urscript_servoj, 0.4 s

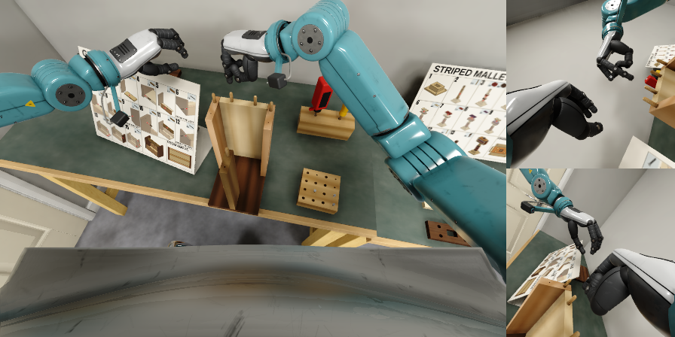R joints 50 13 -43 97 50 -65 2, 504 50 1136, 12 32 -94, 57 75 33, 0, tips 22 45 80, 17 47 124, 6 44 74. L joints 75 63 -93 106 -101 -10 163, 545 171 1154, 64 -42 -65, -33 62 -71, 21, tips 15 -29 124, 21 -65 126, 4 -65 126. Torso joints 441. Base. Head 0 62. Camera 95 0 1478, 47 0 -88, 0 -100 0
servoj([0.8721, 0.2204, -0.7453, 1.7017, 0.8757, -1.1338, 0.0274]) # right
rq_move(255) # right
set_thumb([0.022, 0.045, 0.080]) # right
set_index([0.017, 0.047, 0.124]) # right
set_middle([0.006, 0.044, 0.074]) # right
servoj([1.3090, 1.1008, -1.6216, 1.8560, -1.7661, -0.1798, 2.8476]) # left
rq_move(200) # left
set_thumb([0.015, -0.029, 0.124]) # left
set_index([0.021, -0.065, 0.126]) # left
set_middle([0.004, -0.065, 0.126]) # left
set_torso([0.441])
set_base([0.000, 0.000, 0.0000])
set_head([0.0002, 1.0838])

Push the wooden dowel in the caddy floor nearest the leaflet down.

servoj([0.8418, 0.2280, -0.7535, 1.6911, 0.8691, -1.0999, 0.0050]) # right
set_thumb([0.021, 0.045, 0.080]) # right
set_index([0.017, 0.046, 0.124]) # right
rq_move(199) # left
set_base([0.000, 0.000, -0.0002])
